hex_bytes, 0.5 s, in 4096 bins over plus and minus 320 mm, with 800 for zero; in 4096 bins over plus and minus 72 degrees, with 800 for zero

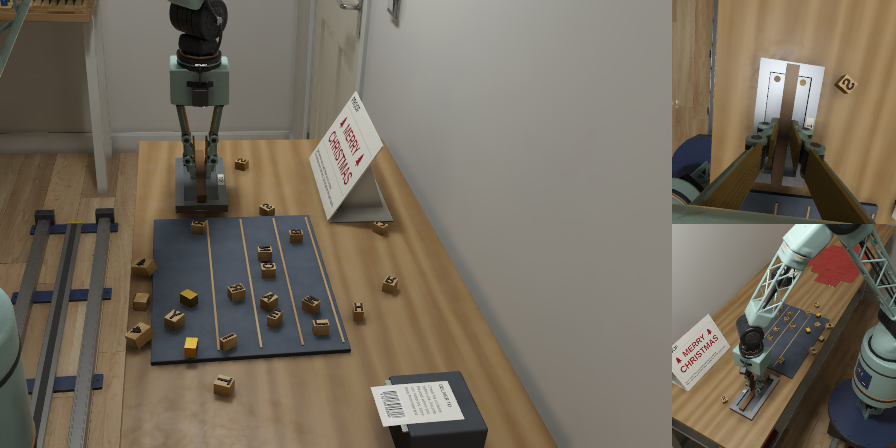R -241 768 1520, -1 100 3, 98 0 18, 19. Base. Camera 820, 4 51 86, 100 -7 0

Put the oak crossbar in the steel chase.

7DF80381C7FD7FA800F26800800800
